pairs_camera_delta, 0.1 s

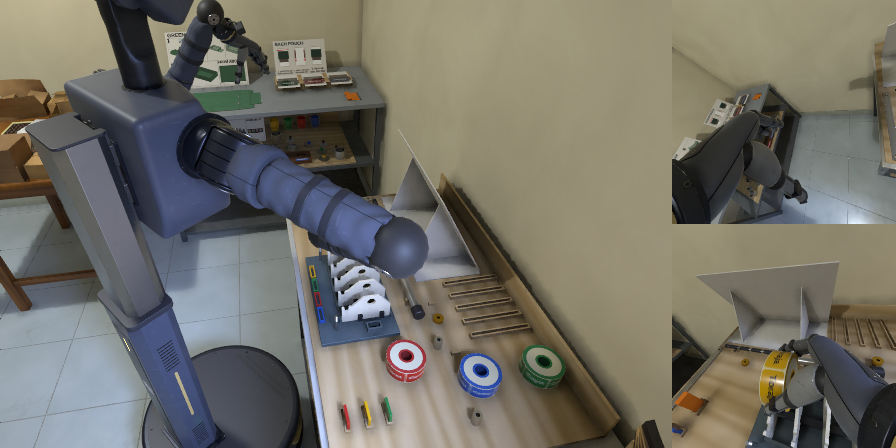R 52 18 1149, -12 13 98, 99 -11 13, 82, tips 14 0 126, 29 96 127, 0 99 128, -14 119 117, -31 111 98. L -264 -470 1356, 1 79 62, -67 46 -58, 96, tips 15 12 123, 21 -106 124, 4 -106 125, -13 -107 122, -28 -104 102. Base. Camera 891, -1 -79 -62

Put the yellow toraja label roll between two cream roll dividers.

R: position x=-1 y=+3 z=+2 rotation rx=+0.6 ry=+0.2 rz=+0.5 grip=-15 thumb thumb_x=+2 thumb_y=+28 thumb_z=+1 index index_x=-2 index_y=-14 index_z=+2 middle middle_x=+1 middle_y=-15 middle_z=+0 ring ring_x=+0 ring_y=+0 ring_z=+0 little little_x=-1 little_y=+0 little_z=+0 | L: position x=+0 y=+0 z=+0 | base forward=+0 left=+0 turn_left=+0.0
